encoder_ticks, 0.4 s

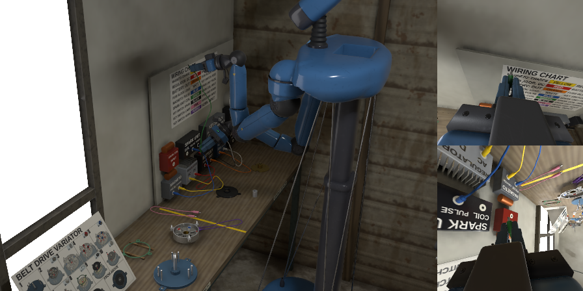R joints -11 2 114 32 -69 129, 551 -10 254, 56 61 -55, -81 53 -24, 11. L joints -35 46 129 -34 -103 3, 581 15 653, 95 0 -30, 0 -100 0, 10. Torso joints 788. Base. Camera -463 1941 1256, 39 -82 -41, -90 -43 1
1920,2072,3345,2411,1265,3511,11,1652,2572,3518,1662,872,2080,10,788,0,0,2048

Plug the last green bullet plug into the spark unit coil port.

1897,2089,3367,2334,1215,3395,0,1685,2501,3557,1701,866,2095,0,788,0,0,2048
